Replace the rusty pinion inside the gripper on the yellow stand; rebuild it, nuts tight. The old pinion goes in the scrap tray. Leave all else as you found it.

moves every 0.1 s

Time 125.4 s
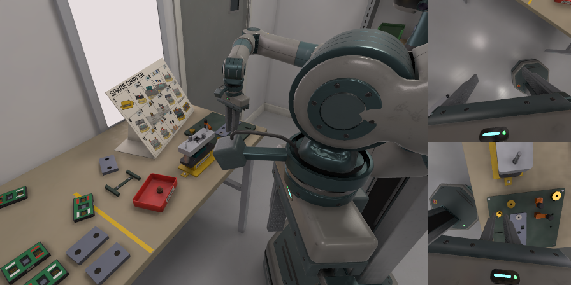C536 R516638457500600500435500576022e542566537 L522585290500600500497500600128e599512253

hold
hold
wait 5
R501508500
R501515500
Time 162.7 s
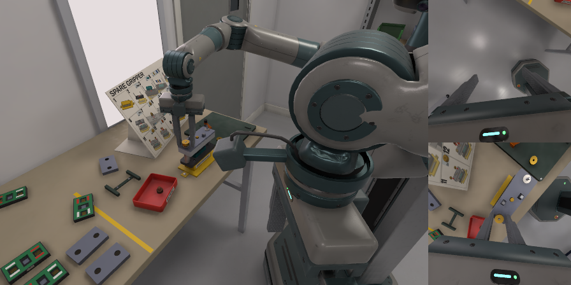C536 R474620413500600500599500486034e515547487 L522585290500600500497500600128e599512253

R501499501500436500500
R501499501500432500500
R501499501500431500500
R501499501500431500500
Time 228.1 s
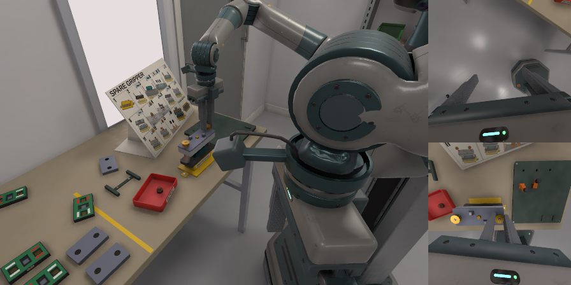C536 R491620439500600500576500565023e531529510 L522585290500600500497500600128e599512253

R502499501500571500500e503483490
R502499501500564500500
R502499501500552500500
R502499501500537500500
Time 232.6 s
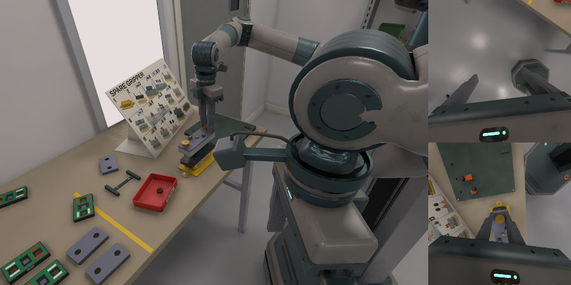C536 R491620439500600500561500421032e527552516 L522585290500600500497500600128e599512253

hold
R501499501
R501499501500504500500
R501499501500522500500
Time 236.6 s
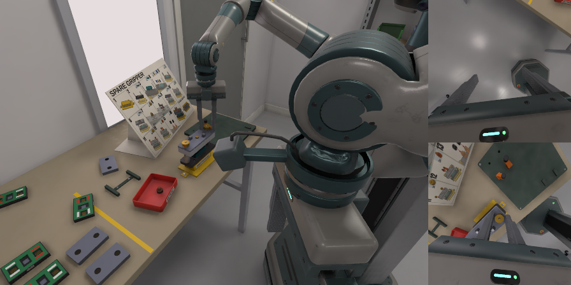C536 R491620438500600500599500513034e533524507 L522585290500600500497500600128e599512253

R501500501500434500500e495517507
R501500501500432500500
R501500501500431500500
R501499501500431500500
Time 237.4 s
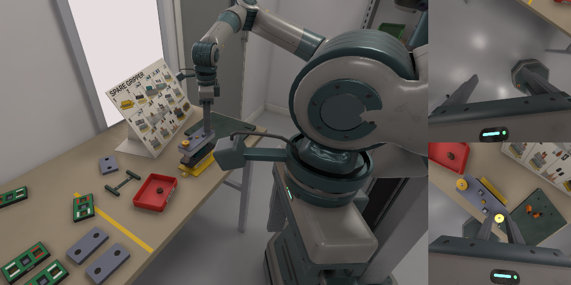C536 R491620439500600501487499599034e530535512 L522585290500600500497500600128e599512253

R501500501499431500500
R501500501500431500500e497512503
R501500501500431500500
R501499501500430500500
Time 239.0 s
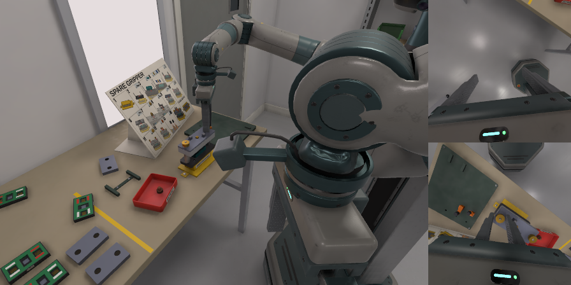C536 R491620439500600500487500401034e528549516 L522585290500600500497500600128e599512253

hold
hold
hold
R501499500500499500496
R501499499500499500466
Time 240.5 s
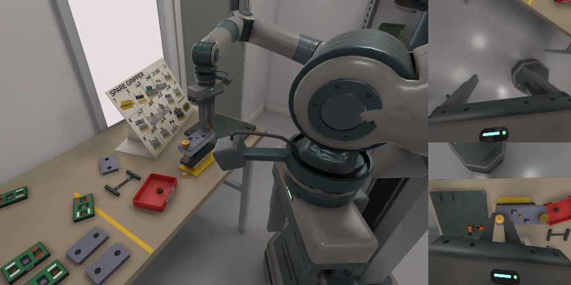C536 R491620438500600500424500435023e528546515 L522585290500600500497500600128e599512253

R501499501500568500500e501490496
R501499501500568500500
R501499501500568500500
R501499501500568500500e501489496
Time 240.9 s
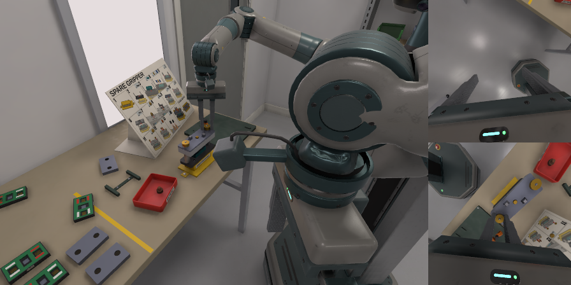C536 R491620438500600500400500507023e529542514 L522585290500600500497500600128e599512253

R502499501500568500500
R502499501500568500500
R502499501500568500500e502488496
R502499501500568500500
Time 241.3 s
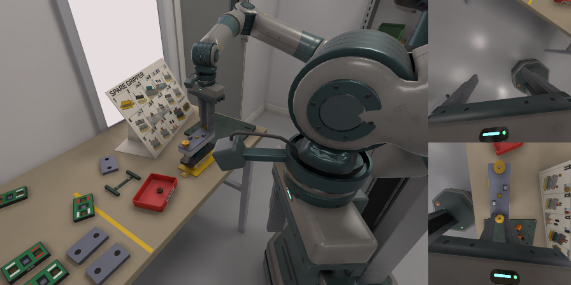C536 R491620438500600500434500575023e529539513 L522585290500600500497500600128e599512253

R502499501500568500500
R502499501500568500500e502487495
R502499501500568500500
R502499501500569500500
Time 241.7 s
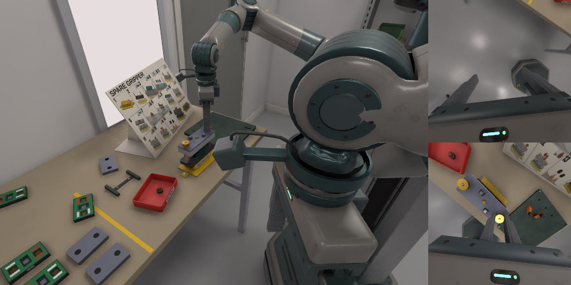C536 R491620438500600500505500600023e530534512 L522585290500600500497500600128e599512253

R502499501500569500500e502486493
R502499501500567500500
R502499501500557500500
R501499501500545500500
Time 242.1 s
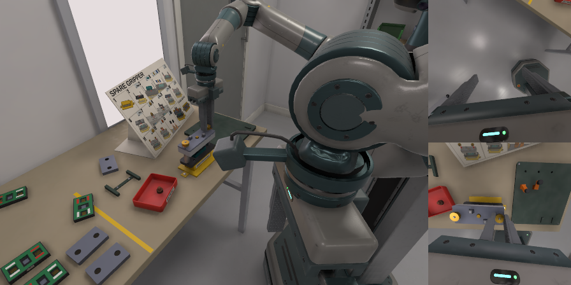C536 R491620438500600500571500571023e531530510 L522585290500600500497500600128e599512253

R501499501500531500500
R501499501500520500500
hold
R501499501500506500500
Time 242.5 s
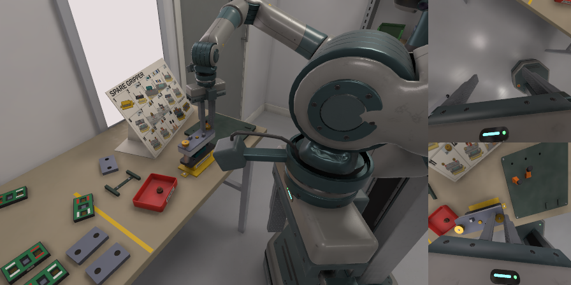C536 R491620438500600500587500549024e531528509 L522585290500600500497500600128e599512253

hold
hold
hold
R501499501500502500515
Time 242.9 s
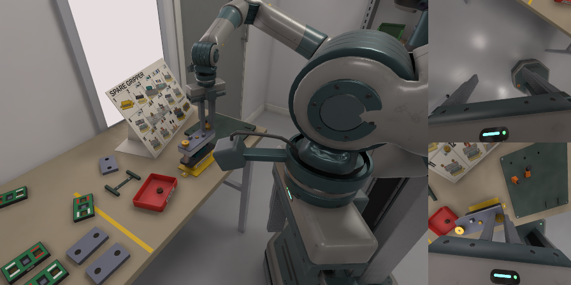C536 R491620438500600500588500548024e531528509 L522585290500600500497500600128e599512253

R501499501500502500512
hold
hold
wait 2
R501496501
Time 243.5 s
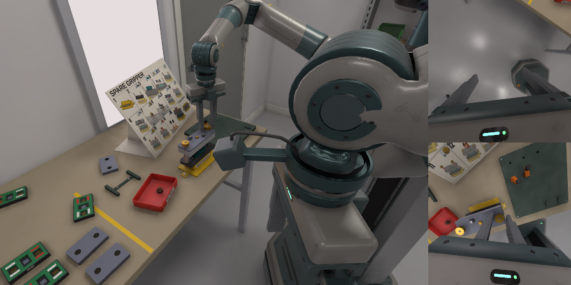C536 R491620438500600500588500547036e531528509 L522585290500600500497500600128e599512253

R501492501
R501488501
R501485501500498500497
R501483505500488500497e505495503
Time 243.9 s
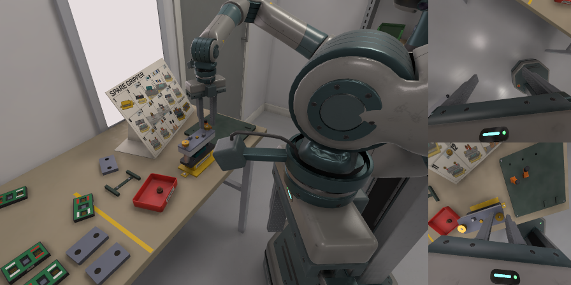C536 R491616438500600500588500548033e532527509 L522585290500600500497500600128e599512253

R500483510500475500500e506499508
R499487521500458500500e506514521
R498491532500445500500e504540535
R497500540500438500500e502563543
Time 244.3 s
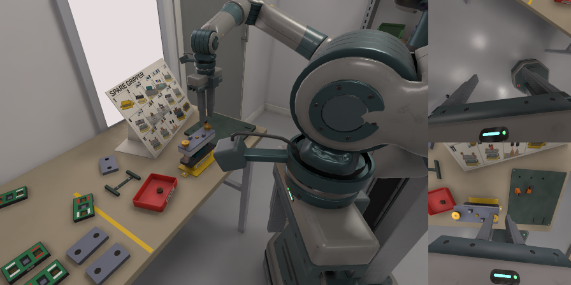C536 R491612445500600500556500583033e534530515 L523585290500600500497500600128e599512253

R497508545500436500500e504573544
R497519545500435500500e507562536
R497527542500434500500
R498533537500434500500
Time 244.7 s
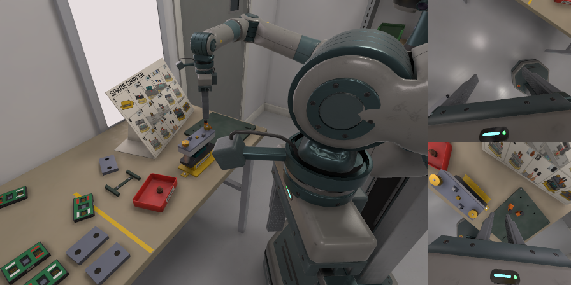C536 R489619459500600500485501599033e537551529 L522585290500600500497500600128e599512253

R498534532500433500500
R499532526500438500500
R500528518500446500500
R500520511500461501500
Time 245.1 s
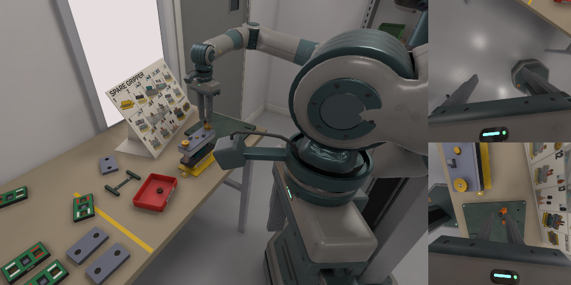C536 R489628467501600500430501572033e540560534 L522585290500600500497500600128e599512253

R501511505500478501500
R501504502
hold
hold
hold
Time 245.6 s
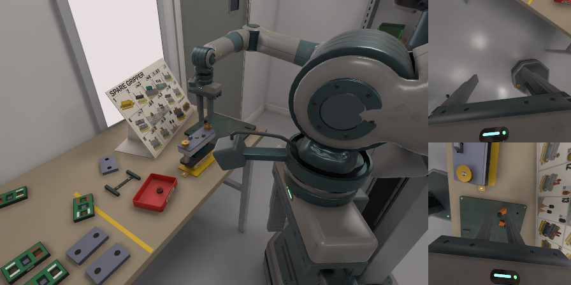C536 R489631468500600500418500557033e541562535 L522585290500600500497500600128e599512253

R501506500
R500513500
R501517500
R501516501
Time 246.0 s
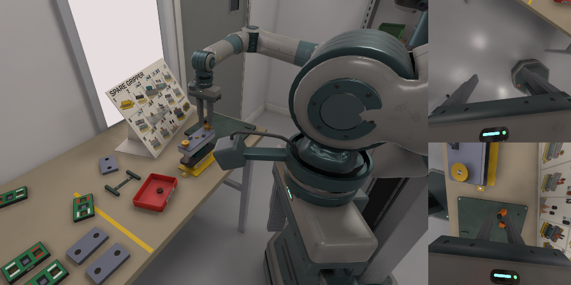C536 R489635468500600500418500557033e541563535 L522585290500600500497500600128e599512253

R501511500500499500500
R501507500
R501504500
hold
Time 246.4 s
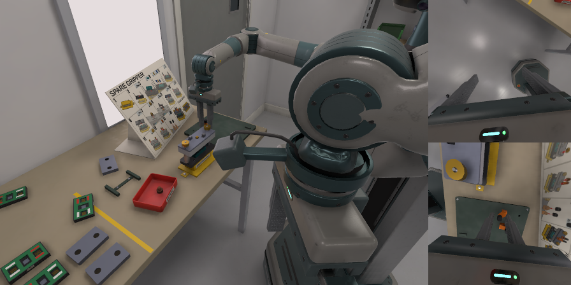C536 R489638468500600500417500556033e540565535 L522585290500600500497500600128e599512253

hold
hold
R501499501500500500467
hold
hold
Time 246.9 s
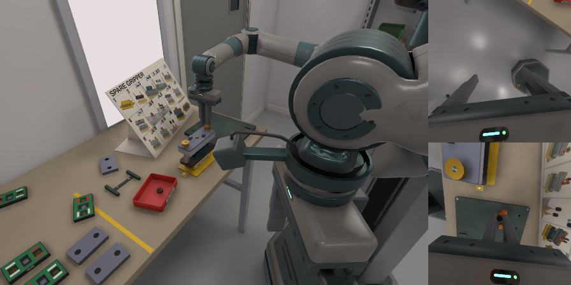C536 R489638468500600500417500556016e540565535 L522585290500600500497500600128e599512253

R500499500
hold
hold
R501499500
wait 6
R501496499
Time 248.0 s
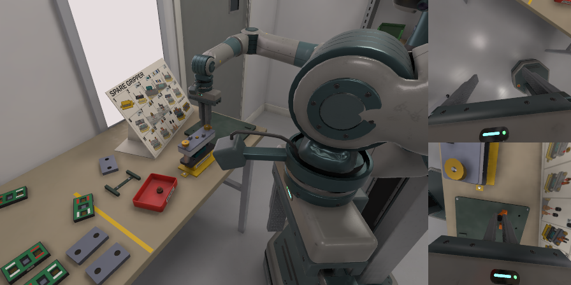C536 R489638468500600500417500556014e540565535 L522585290500600500497500600128e599512253

R501493499
R501490500
R500487499
R500482495
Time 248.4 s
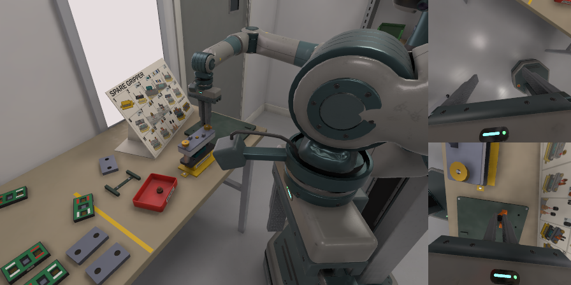C536 R488635468500600500417500556014e540564535 L522585290500600500497500600128e599512253

R499475490
R497467480
R495462471
R494458463
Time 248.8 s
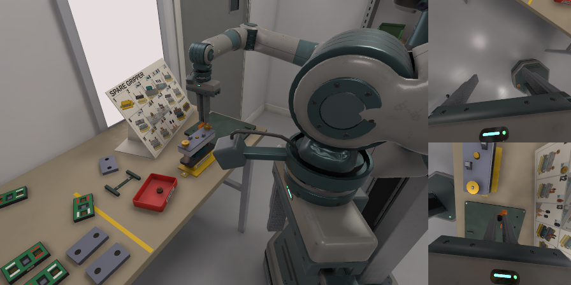C536 R487625461500600500417500556014e537560531 L522585290500600500497500600128e599512253

R493457459
R494457457
R493458455
R492464452e477476457
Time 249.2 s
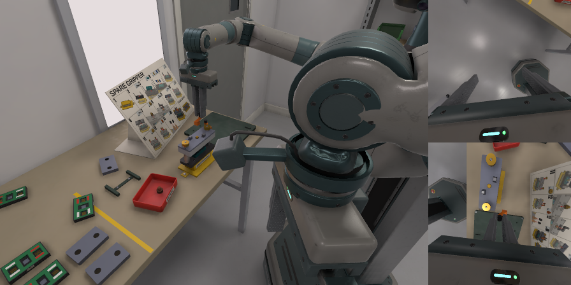C536 R484611446501600500417500556014e530552520 L522585290500600500497500600128e599512253

R492472448
R491479448
R492485450
R493489458
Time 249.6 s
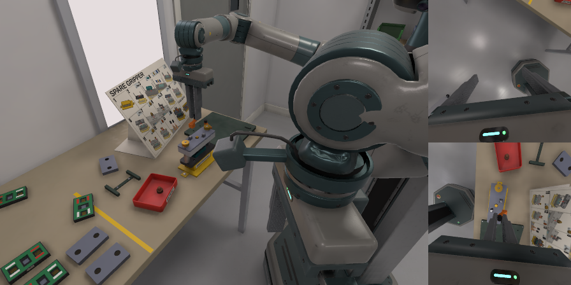C536 R481604429501600500417501556014e522546505 L522585290500600500497500600128e599512253

R495491468
R498494481
hold
hold
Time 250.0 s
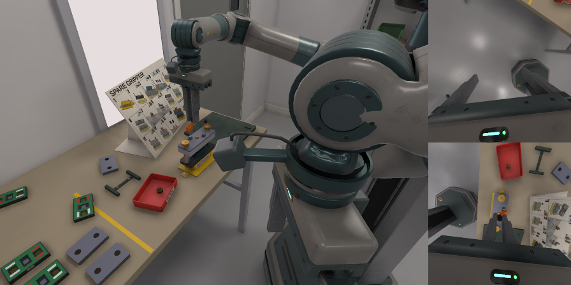C536 R480602423500600500417500556014e519545498 L522585290500600500497500600128e599512253

hold
R501499501500501500500
hold
hold
hold
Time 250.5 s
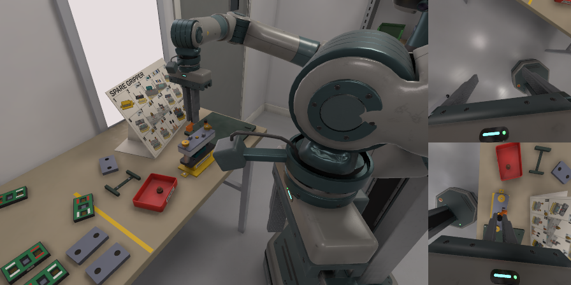C536 R480602423500600500418500557014e519545497 L522585290500600500497500600128e599512253

hold
hold
R501500502
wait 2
R501499502
R501500501
R501505500500499500500
R501511499
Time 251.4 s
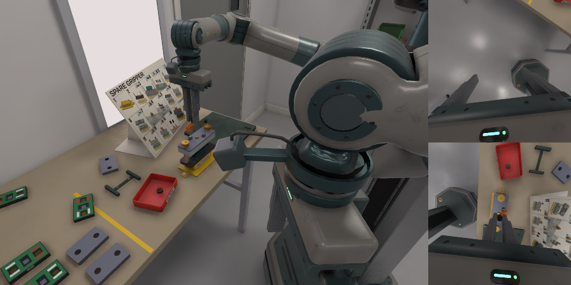C536 R480603423501600500417500556014e519545498 L522585290500600500497500600128e599512253

R501515500
R501516501
R501515501
R501513501
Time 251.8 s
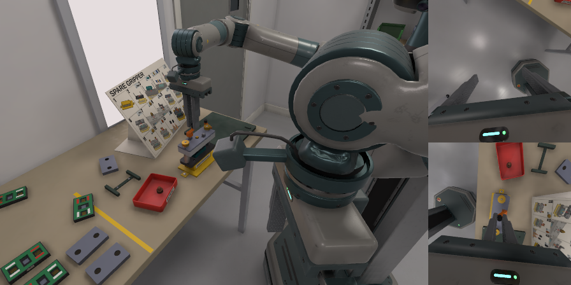C536 R480609423501600500417500556014e519548498 L522585290500600500497500600128e599512253

R501510501
R501507501
R501505501
R501503501500500501500
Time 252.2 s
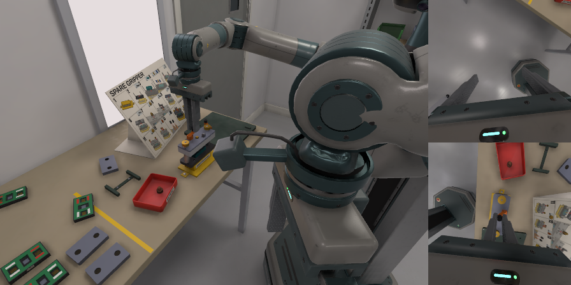C536 R480611422501600500417500556014e518550498 L522585290500600500497500600128e599512253

hold
hold
R500501501
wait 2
R500501501500500500520
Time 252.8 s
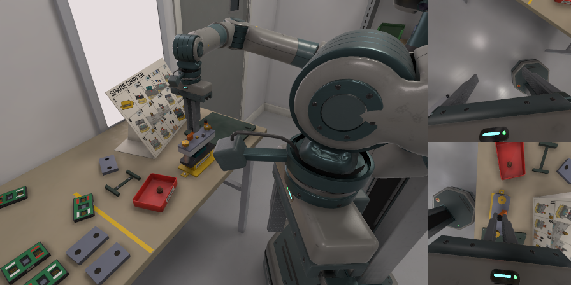C536 R480611422500600500417500556014e518550498 L523585290500600500497500600128e599512253

hold
hold
hold
hold
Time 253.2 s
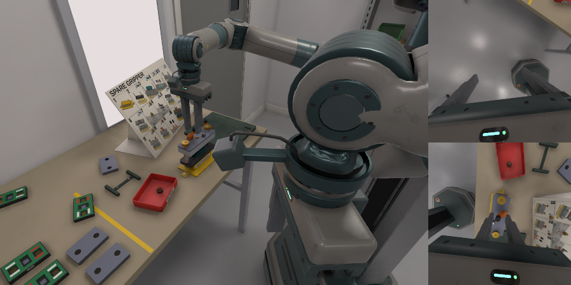C536 R480612422500600500417500556034e518550498 L522585290500600500497500600128e599512253

hold
hold
R501496501
R501492501
R501487501
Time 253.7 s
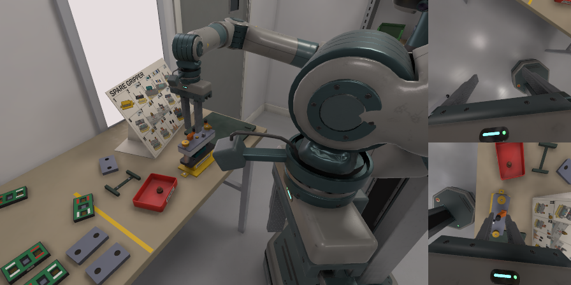C536 R480611422500600500417500556034e518550498 L522585290500600500497500600128e599512253

R502484503
R503481510
R504481521
R506491538
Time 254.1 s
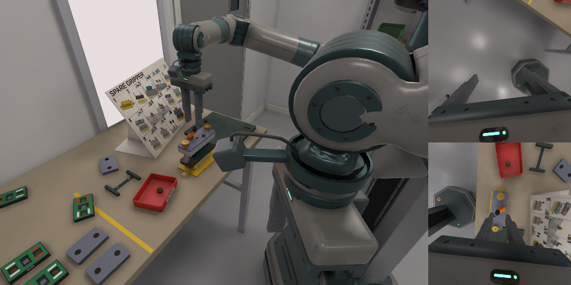C536 R481605426500600500417500556034e520547500 L522585290500600500497500600128e599512253

R508504553e520505544
R509517562e524512551
R510524565
R510528564
